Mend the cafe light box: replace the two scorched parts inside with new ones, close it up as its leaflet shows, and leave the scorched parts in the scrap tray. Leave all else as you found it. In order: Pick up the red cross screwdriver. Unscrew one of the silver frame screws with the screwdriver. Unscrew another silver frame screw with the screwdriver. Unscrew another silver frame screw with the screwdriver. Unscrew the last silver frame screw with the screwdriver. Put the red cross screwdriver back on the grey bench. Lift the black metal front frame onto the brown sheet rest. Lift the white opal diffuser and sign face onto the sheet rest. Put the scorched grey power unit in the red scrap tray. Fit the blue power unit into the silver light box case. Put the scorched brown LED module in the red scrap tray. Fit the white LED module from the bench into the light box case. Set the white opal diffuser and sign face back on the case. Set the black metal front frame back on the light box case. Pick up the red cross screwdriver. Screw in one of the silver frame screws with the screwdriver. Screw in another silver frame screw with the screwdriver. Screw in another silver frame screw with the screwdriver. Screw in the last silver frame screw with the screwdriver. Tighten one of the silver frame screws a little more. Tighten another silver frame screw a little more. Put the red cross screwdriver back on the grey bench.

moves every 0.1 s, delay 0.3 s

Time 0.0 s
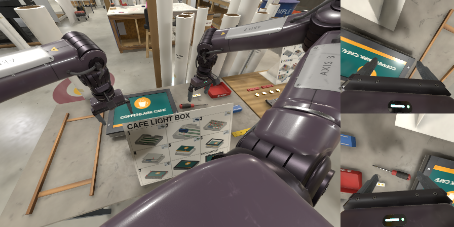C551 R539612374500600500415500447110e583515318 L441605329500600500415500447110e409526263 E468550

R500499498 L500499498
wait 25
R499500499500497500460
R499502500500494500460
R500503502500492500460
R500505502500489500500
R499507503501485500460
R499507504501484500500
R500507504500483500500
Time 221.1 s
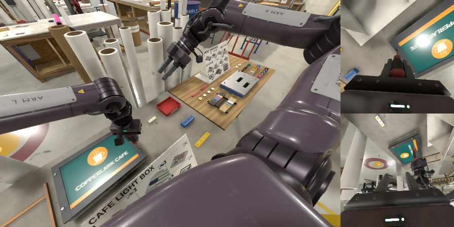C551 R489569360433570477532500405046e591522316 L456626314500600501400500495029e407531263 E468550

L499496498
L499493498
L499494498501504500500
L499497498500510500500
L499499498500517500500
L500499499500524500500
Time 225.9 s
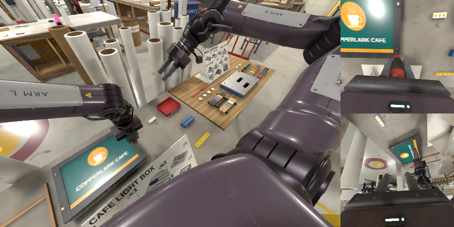C551 R489570360433570477532500405046e591522316 L456626314500600500565500576029e417515262 E468550

L499500498501448500500e490515503
L499500499500448499500
L499500499500448499500e493515503
L499500498500448500500
L500500498500449500500
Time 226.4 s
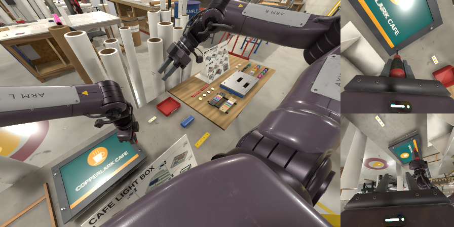C551 R489570360433570477532500405046e591522316 L456626314500600500464500593029e411523262 E468550

L500500498500453500500e495513502
L499500498500458500500
L499500498500465500500
L500500498500472500500
L500500498500481500500
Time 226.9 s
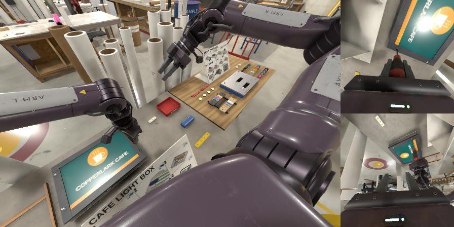C551 R489570360433570477532500405046e591522316 L456626313500600500404500529029e408529263 E468550

L500500498501488500500
L500500498501494500500
hold
hold
L499497498
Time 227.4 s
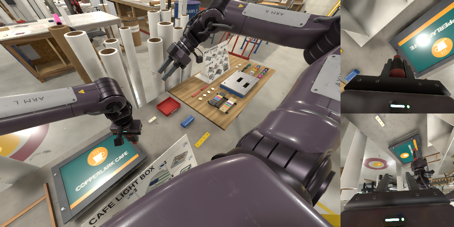C551 R489570360433570477532500405046e591522316 L456626313500600501400500496029e406532263 E468550

L500494498
L500491499e503493500
L499490499
L496493497500503500500
L492497496500508500500
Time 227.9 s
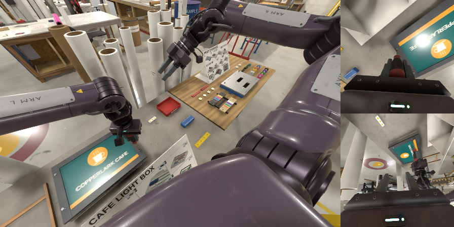C551 R489570360433570477532500405046e591522316 L456624313500600501400500496029e406531262 E468550

L485498494500515500500
L479497492500521500500
L473496489500527500500
L468495487500533500500e486488481
L464496486500539500500
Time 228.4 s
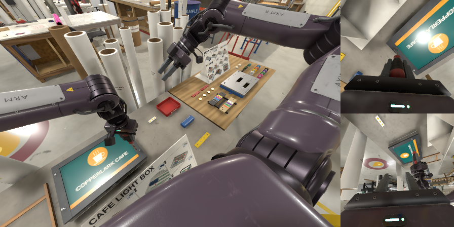C551 R489570360433570477532500405046e591522316 L450622311500600501401500517029e403528258 E468550

L461496487500543500500
L460497486500544501500e488488476
L459496485500545501500
L458496485500545501500
L457497485500545500500
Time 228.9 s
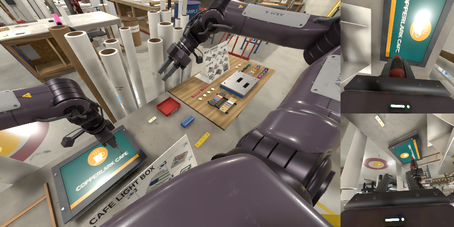C551 R490570360433570477532500405046e591522316 L430620305500600501439500579029e394522245 E468550

L458499484500545500500e485504477
L458500484500545501500e484510477
L458501485500545501500
L458500485500545500500e489507480
L459500486500545500500e489509482
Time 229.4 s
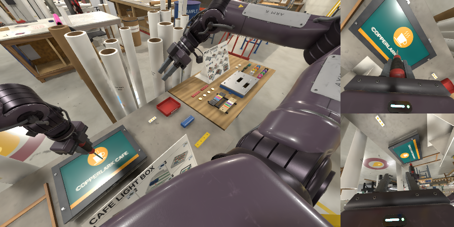C551 R490570360433570477532500405046e591522316 L405620297500600500528500596029e387521231 E468550

L460502486500545501500e492510484
L459502486500545501500
L458501487500545500500e494508488
L458502487500545500500
L460504487500545501500e495509493
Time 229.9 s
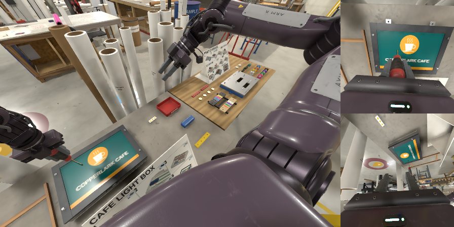C551 R490569360433570477532500405046e592522316 L382620290500600500591500542029e382524220 E468550

L464503489501542501500e495511495
L468503489500537500500
L473503490500530500500
L479502492500524501500e498507501
L486501494500517501500
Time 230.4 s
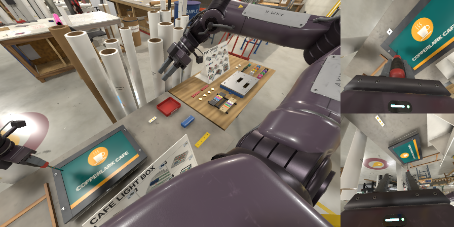C551 R490570360433571477532500405046e592523316 L363623284500600500596500472029e379529215 E468550

L491500495500511500500
L496499497500506500500
L500499498
hold
hold
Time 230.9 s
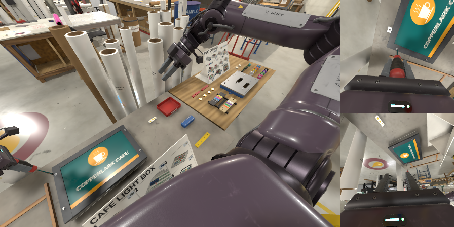C551 R490570360433571477532500405046e592523316 L355624282500600500584500446029e379531214 E468550

hold
hold
hold
L501499500
L502499500
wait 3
L500500499
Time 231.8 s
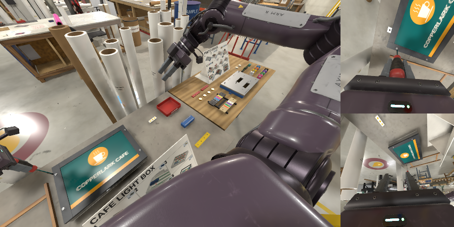C551 R490570360433571477532500405046e592523316 L356624282500600500584500446029e379531214 E468550

L500502500
L500504500
L500504500
L500504499
L501504499
L501504498
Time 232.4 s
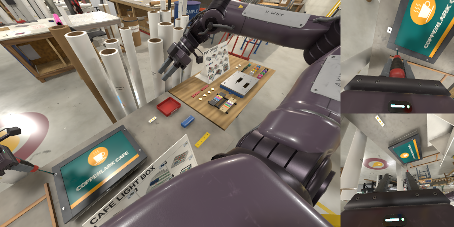C551 R490570360433571477532500405046e592523316 L355626283500600500584500446029e379532215 E468550

L500503498
L501502498500495500500
L501502498500490500500
L501501499500483499500
L500501499500475499500
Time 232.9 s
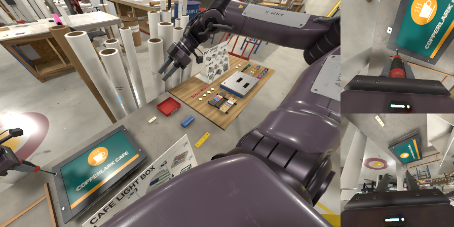C551 R490570360433570477532500405046e591523316 L355627283500600500586500448029e378533215 E468550

L501501499500466499500
L501501499500459500500
L501501499500452500500
L500501498501447499500
L500501498501446499500
